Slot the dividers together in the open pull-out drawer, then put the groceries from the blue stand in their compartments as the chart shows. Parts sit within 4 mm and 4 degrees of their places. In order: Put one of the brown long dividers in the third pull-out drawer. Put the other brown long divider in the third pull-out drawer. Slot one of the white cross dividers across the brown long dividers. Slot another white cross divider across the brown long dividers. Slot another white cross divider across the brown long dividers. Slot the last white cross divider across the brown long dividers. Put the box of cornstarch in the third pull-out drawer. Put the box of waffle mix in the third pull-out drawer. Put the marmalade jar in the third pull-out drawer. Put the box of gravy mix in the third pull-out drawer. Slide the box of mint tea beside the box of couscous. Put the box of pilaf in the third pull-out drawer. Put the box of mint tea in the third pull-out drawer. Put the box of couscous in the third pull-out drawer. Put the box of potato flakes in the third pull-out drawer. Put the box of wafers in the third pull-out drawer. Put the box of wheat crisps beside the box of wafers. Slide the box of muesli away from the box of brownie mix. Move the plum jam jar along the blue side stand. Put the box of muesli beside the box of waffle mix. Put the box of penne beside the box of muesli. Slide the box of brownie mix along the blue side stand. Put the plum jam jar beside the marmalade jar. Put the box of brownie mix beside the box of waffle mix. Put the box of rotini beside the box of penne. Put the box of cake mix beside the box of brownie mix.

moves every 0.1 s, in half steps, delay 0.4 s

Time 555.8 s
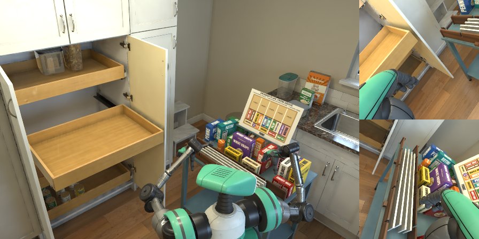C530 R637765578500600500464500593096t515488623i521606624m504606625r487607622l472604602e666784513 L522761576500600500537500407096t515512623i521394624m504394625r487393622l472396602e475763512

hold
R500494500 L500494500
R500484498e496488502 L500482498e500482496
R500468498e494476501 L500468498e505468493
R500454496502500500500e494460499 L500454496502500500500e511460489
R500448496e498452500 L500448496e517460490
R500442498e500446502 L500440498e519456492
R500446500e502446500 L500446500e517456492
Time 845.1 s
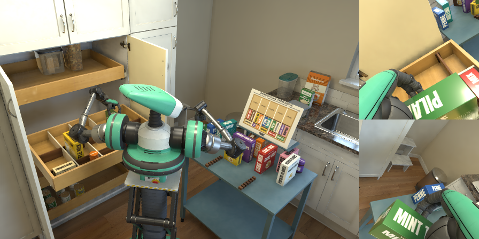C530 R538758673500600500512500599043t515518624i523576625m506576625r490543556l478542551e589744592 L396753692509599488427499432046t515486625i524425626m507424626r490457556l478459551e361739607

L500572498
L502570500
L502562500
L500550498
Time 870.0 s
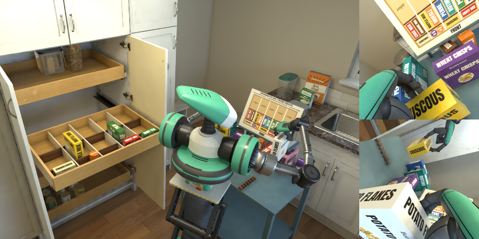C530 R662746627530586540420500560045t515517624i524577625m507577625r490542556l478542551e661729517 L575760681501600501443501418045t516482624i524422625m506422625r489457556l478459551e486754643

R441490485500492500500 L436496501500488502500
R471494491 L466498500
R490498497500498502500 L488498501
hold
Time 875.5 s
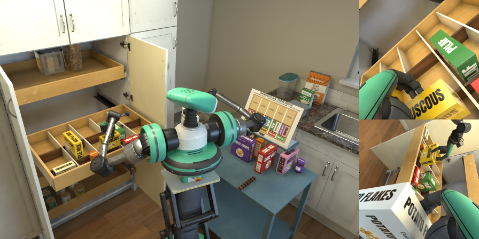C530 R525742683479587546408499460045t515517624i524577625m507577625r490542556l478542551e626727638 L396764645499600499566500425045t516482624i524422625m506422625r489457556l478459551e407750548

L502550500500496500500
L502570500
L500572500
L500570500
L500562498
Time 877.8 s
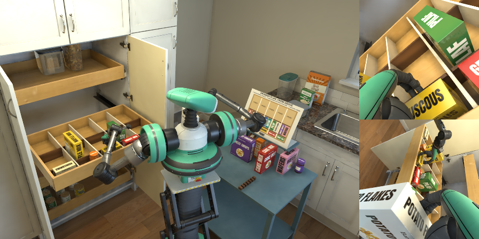C530 R525742683479587546408499460045t515517624i524577625m507577625r490542556l478542551e626727638 L396788645499600499567500426054t515485624i523416625m506417625r490458556l478459551e411757543

hold
Lt500509500l500500502
Lr500500502
Lt501510500l501500502
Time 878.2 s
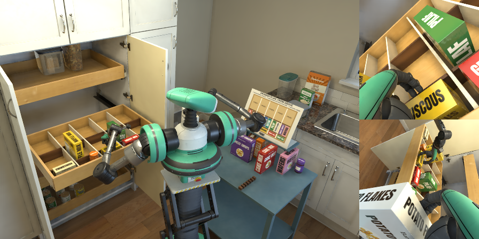C530 R525742683480587546408499460045t515517624i524577625m507577625r490542556l478542551e626727638 L396788645499600499567500426055t515486624i523417625m506417625r490460562l478460555e411757543

R496498496 L504498496r500501501
R479498488 L504480496
R456498479500498500500 L504454496t500511500l500500501
R437498470500498498500 L502426496t500508500
R427498467498498498500 L500408500500502500500t500496500
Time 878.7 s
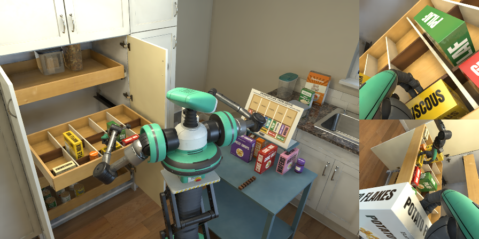C530 R525742683480587546408499460045t515517624i524577625m507577625r490542556l478542551e626727638 L396788645499600499567500426055t515487624i523417625m506417625r490459566l479461558e411757543

R435498470 L508410499500512500500t500493500
R450498478500498500500 L520422498500524502500
R475498487 L533448496500532504500t499497500
L539472494500536504500
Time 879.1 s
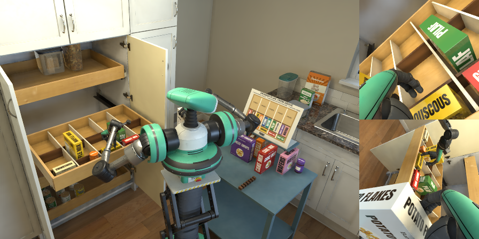C530 R516742679480587545409500459045t515517624i524577625m507577625r490542556l478542551e619732643 L397778645499600499567500426064t515497624i523417625m506417625r490460566l478461559e410755544

R502496498500500500500 L541488493500538504500
L539492494502540504500e493486477
L537492496502540504500
L537492496500540504500
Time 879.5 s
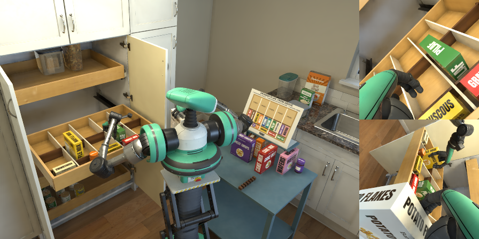C530 R507742675480587545409501458045t515517624i524577625m507577625r490542556l478542551e609736649 L401764644497600500553501415058t515490624i523417625m506417625r490460566l478461560e407751546

L539490494502540504500
L539490494502540504500
L539490494502538504500
L537490494500538504500
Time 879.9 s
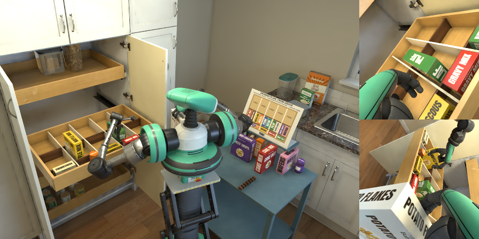C530 R507742675480587544409501458045t515517624i524577625m507577625r490542556l478542551e609736650 L409762643494600501527503404057t515490624i523417625m506417625r490460566l478461560e405748542

L537490494500540504500
L537490496500540504500
L537492496502540504500
L539492494502538504500
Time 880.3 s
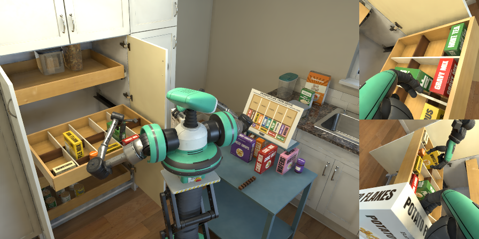C530 R507742675480587545409501458045t515517624i524577625m507577625r490542556l478542551e609736650 L417760642491599504500504400057t515490624i523417625m506417625r490460566l478461560e405747540

L539490494500538504500
L537490494500540504500
L537490496500540504500
L537492494500538504500
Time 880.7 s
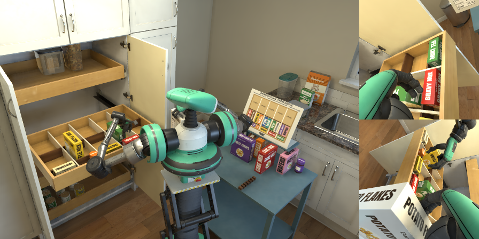C530 R507742675480587544409501458045t515517624i524577625m507577625r490542556l478542551e609736650 L424759642489599508471504404057t515490624i523417625m506417625r490460566l478461560e404746541

L537490494500538504500
L537490494502540504500
L537490494502540504500
L535492494500536504500
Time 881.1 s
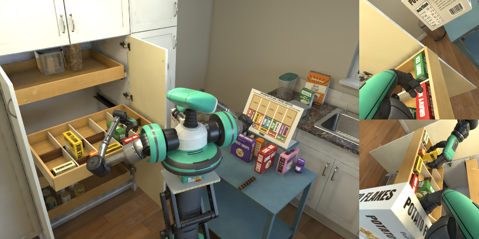C530 R507742675480587545409501458045t515517624i524577625m507577625r490542556l478542551e609736650 L432757641488599511446502416057t515490624i523417625m506417625r490460566l478461560e404746543

L529494495500530502500
L520494498500522502500
L510496499500512502500
R500498498 L504498498500504500500
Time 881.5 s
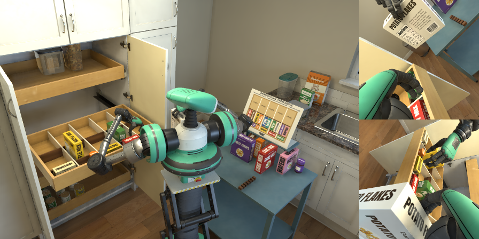C530 R507742675480587545409501458045t515517624i524577625m507577625r490542556l478542551e609736650 L440755639488598515423500437057t515490624i523417625m506417625r490460566l478461560e404746549

hold
hold
B500501501
B502505510
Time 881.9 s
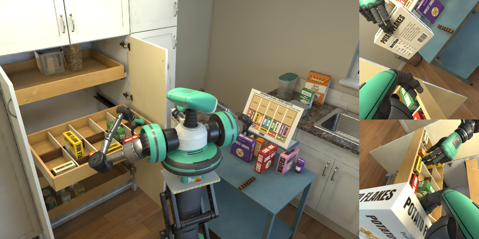C530 R507742675480587545409501458045t515517624i524577625m507577625r490542556l478542551e609736650 L443754639488598517416499445057t515490624i523417625m506417625r490460566l478461560e404747551

Rt503542484i498478495r500501500 B506512526
B510521543
B512529556
B513534565
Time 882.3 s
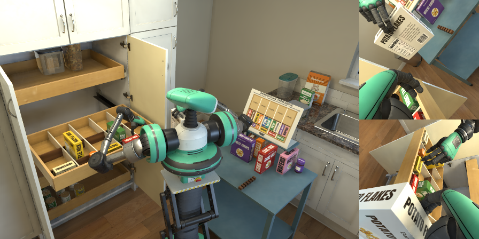C530 R507742675480587544409500458045t515517624i524577625m507577625r490542556l478542551e609736650 L443754639488598517417500445057t515490624i523417625m506417625r490460566l478461560e404747551

B514535569
B513533565
B511528556
B508520541
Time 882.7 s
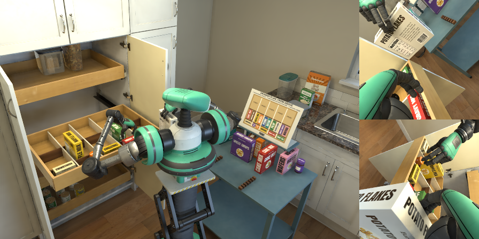C530 R483742672474587541416500446045t515518624i524577625m507577625r490543556l478542551e591736658 L425754628486598515424499434057t515490624i523417625m506417625r490460566l478461560e398747539

B505511523
hold
hold
hold
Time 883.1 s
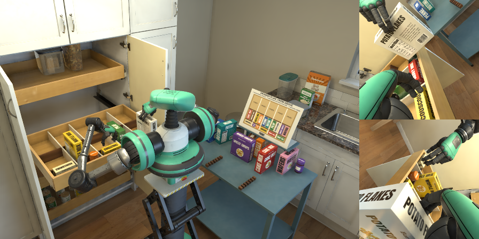C530 R450742662468587536426501433045t515518624i524577625m507577625r490543556l478542551e559736669 L401754609484598513437500422057t515490624i523417625m506417625r490460566l478461560e391747516

hold
hold
hold
hold
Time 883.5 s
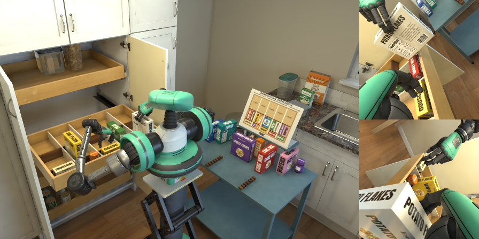C530 R447742661466587536428501431045t515518624i524577625m507577625r490543556l478542551e552736670 L399754607484598512439500421057t515490624i523417625m506417625r490460566l478461560e390747511

hold
R500498504
R480498520
R457496541
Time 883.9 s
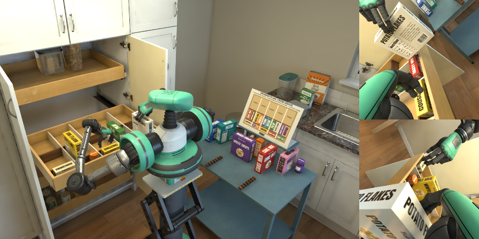C530 R447742661467587536428501431045t515518624i524577625m507577625r490543556l478542551e552736670 L398754606484598512439500421057t515490624i523417625m506417625r490460566l478461560e390747511

R436496563
R427496576500500502500
R422496579
R422496581500500502500
